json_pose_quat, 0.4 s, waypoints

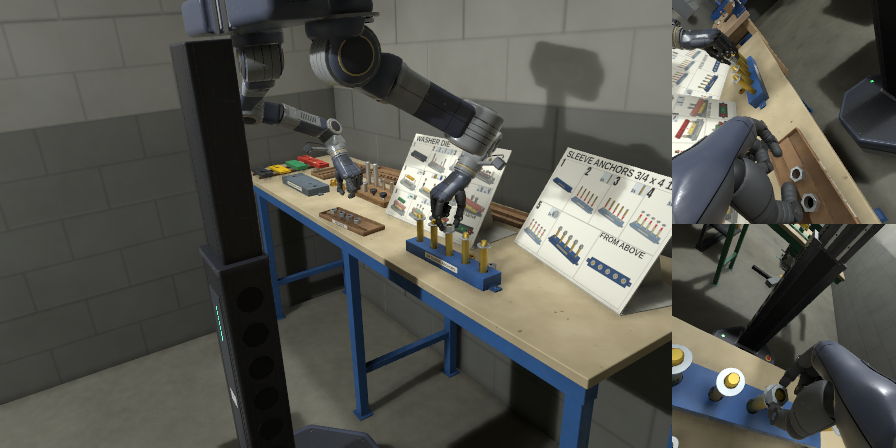R 439 -71 120, 0 0 -100, -98 17 0, 12, tips 15 28 124, 15 67 125, 6 43 74, -10 40 66, -21 39 59. L 384 370 101, 0 0 -100, 0 100 0, 19, tips 17 -23 107, 17 -71 108, 6 -43 74, -10 -40 66, -21 -39 59. Base. Camera -357 -979 595, 43 83 -35, 87 -48 -8
{"right": {"position": [0.439, -0.071, 0.120], "rotation": [0.001, -0.642, 0.766, 0.000], "gripper": 0.012, "thumb": [0.015, 0.028, 0.124], "index": [0.015, 0.067, 0.125], "middle": [0.006, 0.043, 0.074], "ring": [-0.010, 0.040, 0.066], "little": [-0.021, 0.039, 0.059]}, "left": {"position": [0.384, 0.370, 0.101], "rotation": [0.000, 0.002, -1.000, -0.001], "gripper": 0.019, "thumb": [0.017, -0.023, 0.107], "index": [0.017, -0.071, 0.108], "middle": [0.006, -0.043, 0.074], "ring": [-0.010, -0.040, 0.066], "little": [-0.021, -0.039, 0.059]}, "base": [0.000, 0.000, 0.000]}

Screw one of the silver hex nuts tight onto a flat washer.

{"right": {"gripper": 0.007, "thumb": [0.015, 0.033, 0.123], "index": [0.015, 0.061, 0.124], "middle": [0.006, 0.043, 0.073], "ring": [-0.010, 0.041, 0.066], "little": [-0.021, 0.039, 0.060]}, "left": {"position": [0.384, 0.371, 0.101], "index": [0.016, -0.071, 0.107], "middle": [0.006, -0.043, 0.073], "ring": [-0.010, -0.040, 0.065]}}
